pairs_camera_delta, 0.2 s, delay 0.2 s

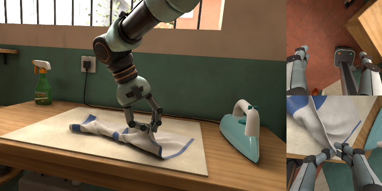R 18 88 543, 39 87 30, 87 -46 20, 0, tips 0 -6 143, 12 7 145, -12 7 145. L -756 -79 433, -7 98 17, 85 -3 53, 126, tips 0 75 145, 12 -74 147, -12 -74 147. Camera 249, 7 -98 -17

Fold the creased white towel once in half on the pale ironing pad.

R: position x=+36 y=-11 z=+11 rotation rx=-2.2 ry=-15.7 rz=+3.8 grip=+1 thumb thumb_x=+0 thumb_y=+5 thumb_z=-3 index index_x=+0 index_y=-5 index_z=-2 middle middle_x=+0 middle_y=-4 middle_z=-2 | L: position x=+1 y=+0 z=+0 rotation rx=+0.1 ry=+0.0 rz=+0.1
